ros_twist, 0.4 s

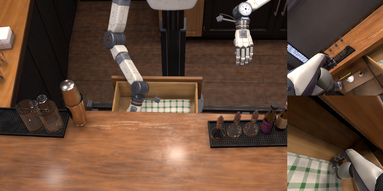R 633 -182 862, 11 -4 -99, 94 -34 11, 24, tips 18 52 118, 20 76 129, 4 107 126, -12 107 122, -28 104 102. L 463 311 1203, 34 1 -94, -94 -1 -34, 52, tips 15 -13 124, 21 -81 125, 4 -81 126, -13 -81 122, -28 -82 109. Base. Camera 1639 40 2453, -61 -10 -79, -7 100 -7

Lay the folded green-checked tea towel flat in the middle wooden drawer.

right_twist: {linear: {x: 0.011, y: -0.004, z: 0.020}, angular: {x: 0.00, y: 0.00, z: 0.00}}
right_gripper: {position: 0.027}
right_thumb: {thumb_x: 0.000, thumb_y: 0.000, thumb_z: 0.000}
right_index: {index_x: 0.000, index_y: 0.011, index_z: 0.000}
right_middle: {middle_x: 0.000, middle_y: 0.000, middle_z: 0.000}
right_ring: {ring_x: 0.000, ring_y: 0.000, ring_z: 0.000}
right_little: {little_x: 0.000, little_y: 0.000, little_z: 0.000}
left_twist: {linear: {x: 0.000, y: 0.000, z: 0.000}, angular: {x: 0.00, y: 0.00, z: 0.00}}
left_gripper: {position: 0.052}
left_thumb: {thumb_x: 0.000, thumb_y: 0.000, thumb_z: 0.000}
left_index: {index_x: 0.000, index_y: 0.000, index_z: 0.000}
left_middle: {middle_x: 0.000, middle_y: 0.000, middle_z: 0.000}
left_ring: {ring_x: 0.000, ring_y: 0.000, ring_z: 0.000}
left_little: {little_x: 0.000, little_y: 0.000, little_z: 0.000}
cmd_vel: {linear: {x: 0.000, y: 0.000}, angular: {z: 0.000}}
